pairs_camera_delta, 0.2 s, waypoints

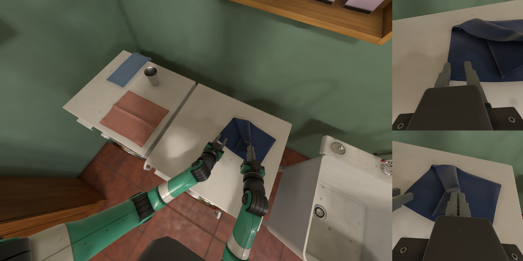R 250 85 600, 26 -59 76, 95 29 -10, 2. L 133 40 664, 48 -44 75, 82 54 -21, 26. Base. Camera 669, 0 -36 -93

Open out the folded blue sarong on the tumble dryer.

R: grip=-1 | L: position x=+0 y=+2 z=+6 rotation rx=-0.5 ry=-0.5 rz=+0.2 | base forward=+0 left=+0 turn_left=+0.0
